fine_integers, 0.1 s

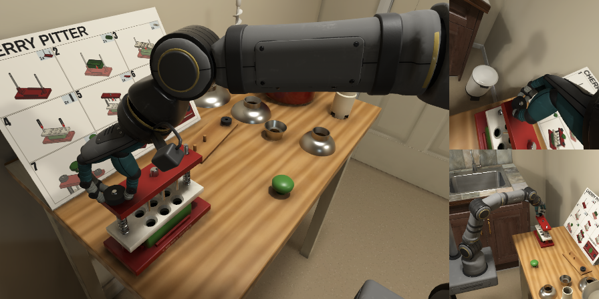R 511 159 147, -1 0 -100, 83 55 -1, 21, tips 12 22 104, 20 56 106, 5 55 105. Base. Camera 230 303 456, 45 -64 -62, -79 -61 5
51067,15861,14714,-14849,-27604,35,2102,1163,2185,10402,2035,5563,10552,489,5532,10452,0,0,0

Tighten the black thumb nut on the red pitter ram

51022,15829,14883,-19472,-24676,-7,595,1663,4385,9702,1835,4163,10152,489,4632,10152,3,-13,-1
